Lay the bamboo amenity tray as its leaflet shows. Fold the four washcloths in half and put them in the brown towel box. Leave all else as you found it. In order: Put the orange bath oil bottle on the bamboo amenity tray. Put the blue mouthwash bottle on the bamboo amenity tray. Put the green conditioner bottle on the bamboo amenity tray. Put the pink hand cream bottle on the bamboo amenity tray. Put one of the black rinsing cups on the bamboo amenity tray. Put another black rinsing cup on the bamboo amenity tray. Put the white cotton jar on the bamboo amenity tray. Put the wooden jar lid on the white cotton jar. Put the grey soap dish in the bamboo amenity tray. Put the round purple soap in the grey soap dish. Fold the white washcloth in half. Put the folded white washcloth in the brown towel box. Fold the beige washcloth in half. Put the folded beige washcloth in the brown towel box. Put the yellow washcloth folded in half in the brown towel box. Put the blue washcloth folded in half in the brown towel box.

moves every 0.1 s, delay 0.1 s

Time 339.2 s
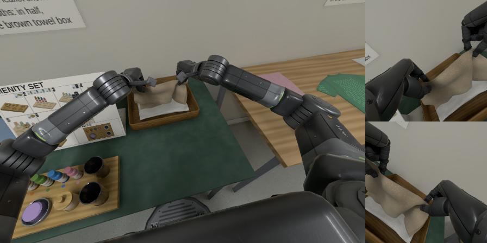C553 R498599380472593525458465583000t516539626i516556627m506545563r490543556l478542551e593578315 L460598370511592537510536407000t513465624i517448626m507455563r490457556l478458551e396584282 E488552

L500499499
hold
hold
R499499500 L499499500 B499500500
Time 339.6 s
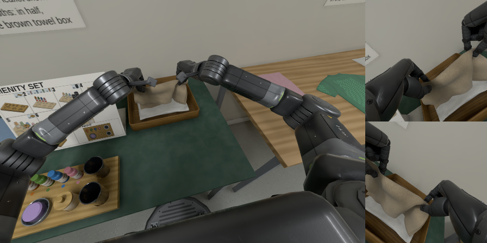C553 R498599380472593525458465583000t516539626i516556627m506545563r490543556l478542551e593578315 L460598370511592537510536407000t513465624i517448626m507455563r490457556l478458551e396584282 E488552

R499499501 L499499501 B498499500
R498498502 L499498502 B497499500
R498498502 L499498503 B496499501
R498498504 L498498505 B494499501
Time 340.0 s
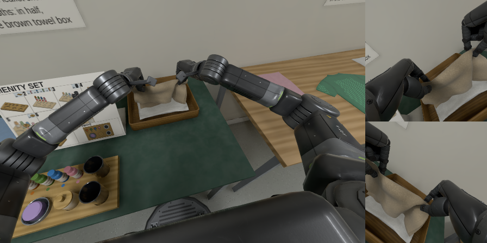C553 R498599381472593525458465584000t516539626i516556627m506545563r490543556l478542551e592578315 L459598371511592537510536407000t513465624i517448626m507455563r490457556l478458551e396584282 E488552

R497499505 L496499506 B493498501
R497498506500501500500 L497499506 B492498501
R496499507 L497499507 B491497501
R496499509 L496499509500501500500 B490497501
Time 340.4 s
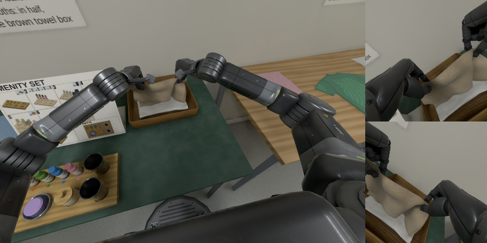C553 R497599383472593525458465584000t516539626i516556627m506545563r490543556l478542551e590578317 L458598374511592537510536407000t513465624i517448626m507455563r490457556l478458551e396584283 E488552

R496499510 L495499510 B489497501
R496498511 L495499511 B488497501
R495498511 L495498511 B487496502
R495498512 L494498512 B486496502
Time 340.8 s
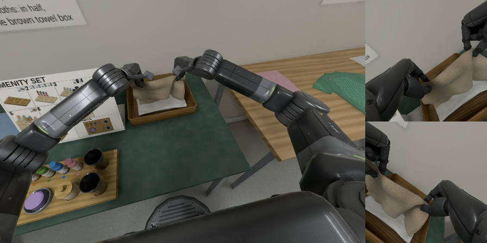C553 R495599388472593525458465584000t516539626i516556627m506545563r490543556l478542551e587578318 L456598378511592537509536407000t513465624i517448626m507455563r490457556l478458551e397583284 E488552

R495499512 L495498513 B486496502
R495499513 L494499514 B485496502
R493499514500501500500 L494499515 B485496502
R494498514 L494499514 B485496502
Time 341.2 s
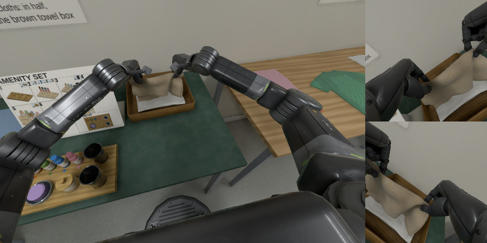C553 R493599394472593525459465584000t516539626i516556627m506545563r490543556l478542551e583577321 L454598384511592537509536407000t513465624i517448626m507455563r490457556l478458551e399582286 E488552

R493498514e488494506 L494498515501501500500e503493506 B484496502
R494499515 L493498515 B484496502
R494498515 L493498515 B483495502
R494498515501501500500 L494499515 B483495502
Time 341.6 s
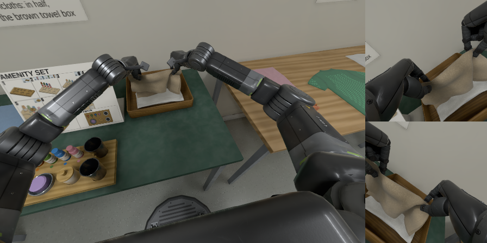C553 R490599400473593525459465584000t516539626i516556627m506545563r490543556l478542551e578575323 L452598391511592537508536407000t513465624i517448626m507455563r490457556l478458551e400580288 E488552

R495499514 L495498515 B484495502
R495499514 L494498515 B484496502
R494499515 L494499515500501500500 B484496502
R494499515 L493499515 B484496501
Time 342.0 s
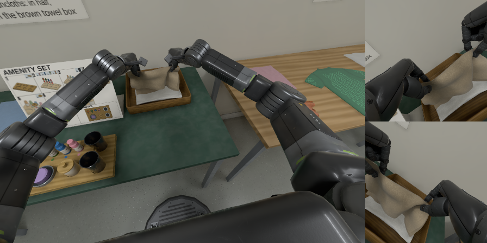C553 R488599406473593526460465585000t516539626i516556627m506545563r490543556l478542551e572574325 L449598397512592537508536407000t513465624i517448626m507455563r490457556l478458551e403578291 E488552

R494498513 L494498514 B485496501
R495498513 L495499513 B486496502
R495498513500501500500 L495499513 B486496502
R495498512 L495499513 B486496502
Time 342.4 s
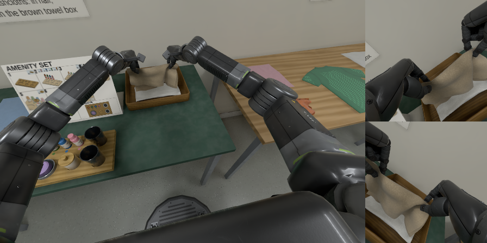C553 R486599413473593526460465585000t516539626i516556627m506545563r490543556l478542551e566573326 L447598403512592537507536407000t513465624i517448626m507455563r490457556l478458551e406576293 E488552

R496499510 L496498511 B487496502
R496498509 L495498510 B489497502
R497498510 L496498510 B489497501
R496499510 L496499510500501500500 B490497501
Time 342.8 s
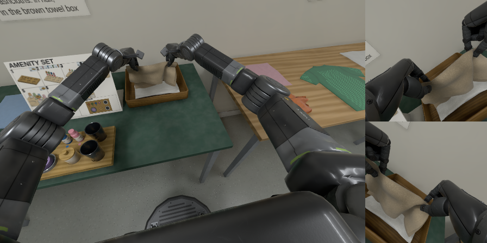C553 R484599417473593525460465585000t516539626i516556627m506545563r490543556l478542551e561571328 L445598409512592537507536407000t513465624i517448626m507455563r490457556l478458551e409574296 E488552

R497499508 L497499507 B491497501
R497498506 L498498506 B492498501
R498498505 L498499505 B493498501
R497498503 L497498504 B495499500
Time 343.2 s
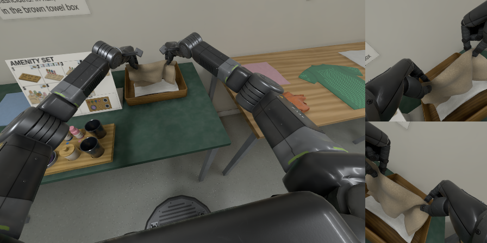C553 R483599421473593525460465585000t516539626i516556627m506545563r490543556l478542551e556569328 L444598412512592537506536407000t513465624i517448626m507455563r490457556l478458551e412572297 E488552

R499498503 L498499503 B496499500
R499499502 L499499503 B497499500
R499499500 B498499501
hold
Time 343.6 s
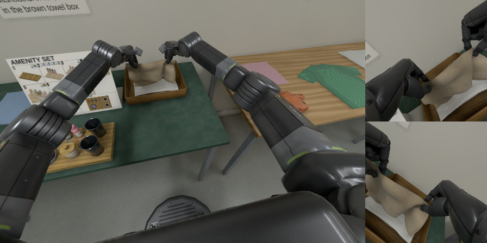C553 R482599422473593526460465585000t516539626i516556627m506545563r490543556l478542551e554568328 L443598414512592537506536407000t513465624i517448626m507455563r490457556l478458551e414572298 E488552

hold
hold
hold
hold
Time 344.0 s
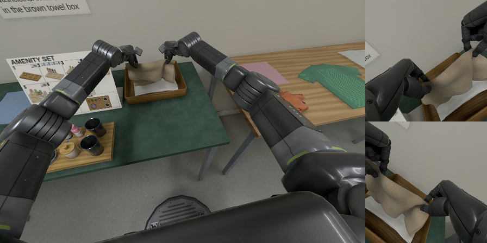C553 R482599422473593526460465585000t516539626i516556627m506545563r490543556l478542551e553568328 L443598414512592537506536407000t513465624i517448626m507455563r490457556l478458551e414571298 E488552

hold
hold
hold
hold
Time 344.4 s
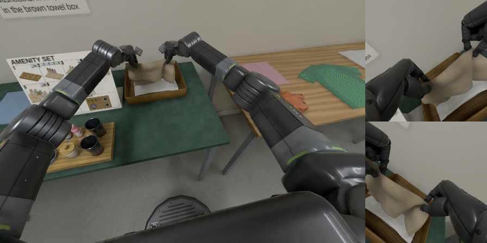C553 R482599422473593526460465585000t516539626i516556627m506545563r490543556l478542551e553568328 L443598414512592537506536407000t513465624i517448626m507455563r490457556l478458551e414572298 E488552

hold
hold
R501500496500500498500 L501500496500501499500
R501501493501499496500 L500502494499502498500
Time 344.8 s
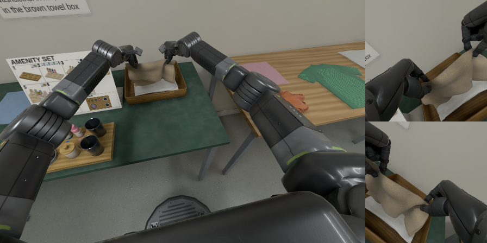C553 R482599422473593526460465585000t516539626i516556627m506545563r490543556l478542551e553568328 L443598414512592537506536407000t513465624i517448626m507455563r490457556l478458551e414572298 E488552

R502502490501499495500 L500504492498504497500
R503504488501499494500 L501505490498504497500
R503504487500499494500 L502507488497504497500
R503505486500499494500 L502506486497504497500
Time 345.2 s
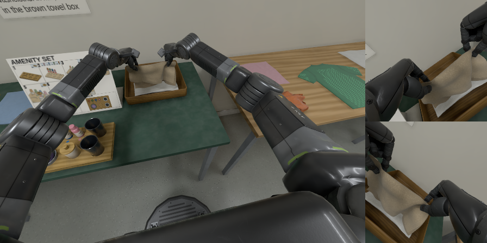C553 R483601419480594526457467584000t516539626i516556627m506545563r490543556l478542551e556569327 L444600411517593534503534406000t513465624i517448626m507455563r490457556l478458551e412573296 E488552

R502504485499499494500 L503504484497503497500
R503504484499499495500 L504504483496502498500
R503502483498499496500 L504503483496501499500
R504501483496500497500 L504500484496500500500
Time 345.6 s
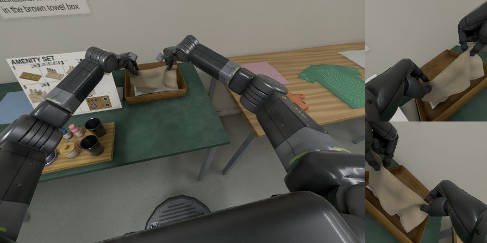C553 R485603413487596525453472584000t516539626i516556627m506545563r490543556l478542551e559570327 L445603405522593528501529404000t513465624i517448626m507455563r490457556l478458551e408576294 E488552

R505501484495500498500 L503501484495500500500
R504501485496500499500 L504502485495500500500
R504502485497500499500 L504503485
R504502485498500499500 L504502486498500500500
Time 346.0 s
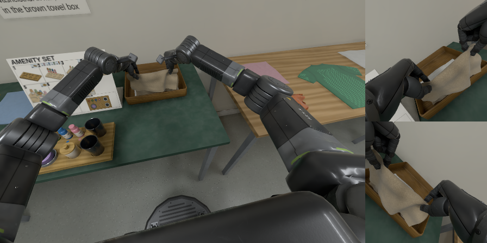C553 R486604407489597520453477585000t516539626i516556627m506545563r490543556l478542551e563571327 L446604398522595523501523403000t513465625i517449626m507455563r490457556l478458551e405577292 E488552

R503503487498500499500 L503502488498500500500
R503503488498500499500 L502501489498500500500
R503503490 L502502490498500500500
R503502491 L502503492
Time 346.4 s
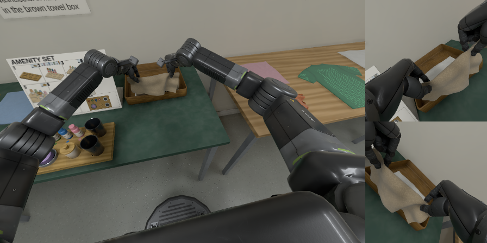C553 R488605402491598518453480586000t516539626i516556627m506545563r490543556l478542551e566572326 L447605394521596520501521402000t513465625i517449626m507455563r490457556l478458551e403578290 E488552

R501501492499500500500 L502503493
R501500494 L501502493
hold
hold
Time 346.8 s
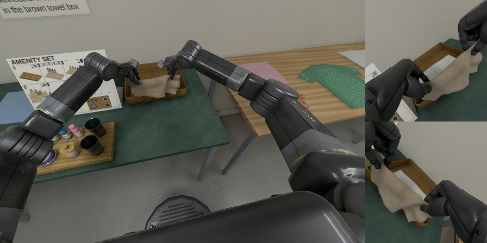C553 R488606400491598517453481586000t516539626i516556627m506545563r490543556l478542551e568573325 L448607391522596520501520402000t513465625i517449626m507455563r490457556l478458551e402579288 E488552

R500499499
hold
hold
hold
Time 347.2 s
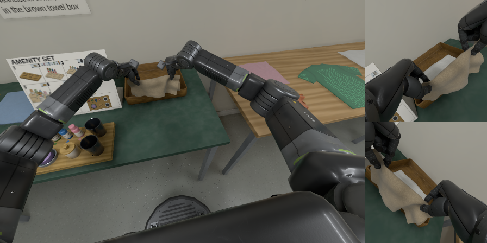C553 R488606400491598516453481586000t516539626i516556627m506545563r490543556l478542551e568573325 L448607391522596520501520402000t513465625i517449626m507455563r490457556l478458551e401579288 E488552

hold
L501498498
hold
hold
hold
